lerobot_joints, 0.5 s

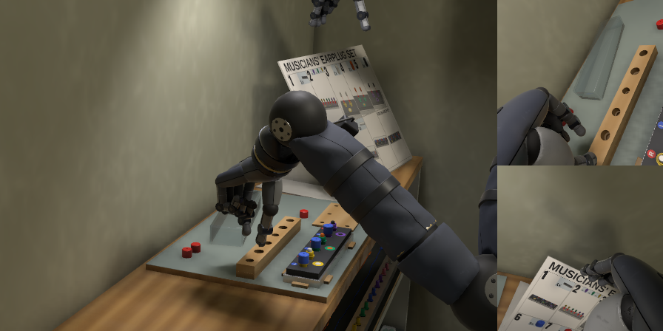R joints 106 9 -75 86 -112 99 -107, 550 46 344, 0 0 -100, 100 0 0, 96, tips 15 -12 123, 21 106 124, 4 106 125, -13 107 122, -28 104 102. L joints -9 34 40 120 -121 92 159, 394 449 70, 4 -2 -100, -97 24 -5, 12, tips 15 -28 125, 15 -65 125, 7 -43 74, -10 -40 66, -21 -39 60. Torso joints 665. Camera -274 1198 446, 65 -71 -27, -74 -68 3
{"right_j1.pos": 106.1, "right_j2.pos": 8.9, "right_j3.pos": -75.5, "right_j4.pos": 86.3, "right_j5.pos": -111.6, "right_j6.pos": 99.1, "right_j7.pos": -107.1, "right_grip.pos": 100, "right_thumb_x.pos": 14.9, "right_thumb_y.pos": -12.0, "right_thumb_z.pos": 123.1, "right_index_x.pos": 21.1, "right_index_y.pos": 105.6, "right_index_z.pos": 124.2, "right_middle_x.pos": 3.9, "right_middle_y.pos": 106.2, "right_middle_z.pos": 125.3, "right_ring_x.pos": -12.6, "right_ring_y.pos": 106.7, "right_ring_z.pos": 121.6, "right_little_x.pos": -28.2, "right_little_y.pos": 104.3, "right_little_z.pos": 102.2, "left_j1.pos": -8.8, "left_j2.pos": 33.9, "left_j3.pos": 40.2, "left_j4.pos": 120.4, "left_j5.pos": -121.4, "left_j6.pos": 91.9, "left_j7.pos": 159.3, "left_grip.pos": 12, "left_thumb_x.pos": 15.0, "left_thumb_y.pos": -27.7, "left_thumb_z.pos": 124.8, "left_index_x.pos": 15.2, "left_index_y.pos": -65.1, "left_index_z.pos": 125.1, "left_middle_x.pos": 6.6, "left_middle_y.pos": -43.4, "left_middle_z.pos": 74.4, "left_ring_x.pos": -9.9, "left_ring_y.pos": -40.1, "left_ring_z.pos": 66.1, "left_little_x.pos": -21.1, "left_little_y.pos": -39.2, "left_little_z.pos": 59.7, "t1.pos": 664.7}

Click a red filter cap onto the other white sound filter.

{"right_j1.pos": 106.1, "right_j2.pos": 8.9, "right_j3.pos": -75.4, "right_j4.pos": 86.2, "right_j5.pos": -111.6, "right_j6.pos": 99.1, "right_j7.pos": -107.1, "right_grip.pos": 100, "right_thumb_x.pos": 14.9, "right_thumb_y.pos": -11.9, "right_thumb_z.pos": 123.1, "right_index_x.pos": 21.1, "right_index_y.pos": 105.6, "right_index_z.pos": 124.3, "right_middle_x.pos": 3.9, "right_middle_y.pos": 106.2, "right_middle_z.pos": 125.3, "right_ring_x.pos": -12.6, "right_ring_y.pos": 106.7, "right_ring_z.pos": 121.6, "right_little_x.pos": -28.2, "right_little_y.pos": 104.3, "right_little_z.pos": 102.2, "left_j1.pos": 4.0, "left_j2.pos": 31.4, "left_j3.pos": 31.4, "left_j4.pos": 113.8, "left_j5.pos": -140.0, "left_j6.pos": 91.0, "left_j7.pos": 171.0, "left_grip.pos": 12, "left_thumb_x.pos": 15.1, "left_thumb_y.pos": -27.5, "left_thumb_z.pos": 124.7, "left_index_x.pos": 15.0, "left_index_y.pos": -65.0, "left_index_z.pos": 125.0, "left_middle_x.pos": 6.5, "left_middle_y.pos": -43.2, "left_middle_z.pos": 73.7, "left_ring_x.pos": -9.9, "left_ring_y.pos": -40.4, "left_ring_z.pos": 65.6, "left_little_x.pos": -20.9, "left_little_y.pos": -39.2, "left_little_z.pos": 59.8, "t1.pos": 664.5}
